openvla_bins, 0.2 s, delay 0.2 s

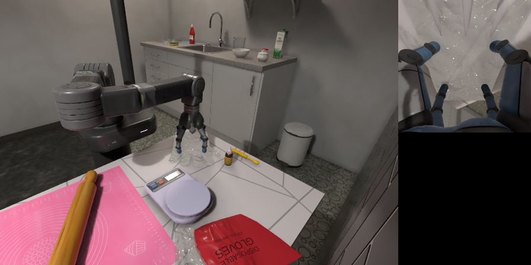R -32 45 847, -2 86 50, -75 -35 56, 122, tips 0 -69 147, 70 0 147, 0 69 146, -68 0 147. Camera 482, 2 -86 -51

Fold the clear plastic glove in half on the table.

130 128 128 128 146 138 207 128 128 128 128 128 128 128 128 128 127 128 127
